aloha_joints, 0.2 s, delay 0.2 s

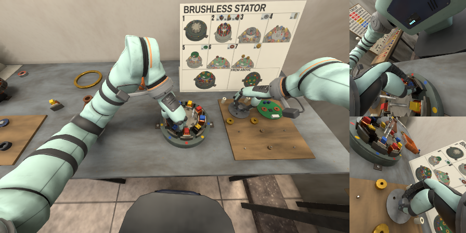R joints 63 86 -43 122 106 -62 20, 496 -222 876, 0 0 -100, 65 76 0, 12, tips 13 26 104, 19 51 105, 5 52 104. L joints 70 27 -27 114 145 -132 14, 382 18 914, 0 0 -100, 59 81 0, 1, tips 13 -30 104, 13 -50 105, 5 -37 56. Torso joints 138. Base. Head 3 41. Camera 215 4 1230, 54 4 -84, 6 -100 -2
[1.220, 0.471, -0.474, 1.994, 2.530, -2.299, 0.239, 0.01, 0.013, -0.030, 0.104, 0.013, -0.050, 0.105, 0.005, -0.037, 0.056, 1.097, 1.504, -0.746, 2.132, 1.859, -1.083, 0.355, 0.15, 0.013, 0.026, 0.104, 0.019, 0.051, 0.105, 0.005, 0.052, 0.104, 0.138, 0.000, 0.000, 0.000, 0.059, 0.721]

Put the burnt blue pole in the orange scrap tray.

[1.289, 0.499, -0.473, 1.987, 2.578, -2.271, 0.259, 0.00, 0.014, -0.044, 0.099, 0.015, -0.039, 0.101, 0.005, -0.037, 0.055, 1.097, 1.507, -0.745, 2.135, 1.860, -1.083, 0.356, 0.00, 0.014, 0.042, 0.099, 0.018, 0.044, 0.103, 0.005, 0.044, 0.101, 0.138, 0.000, 0.000, 0.000, 0.059, 0.722]
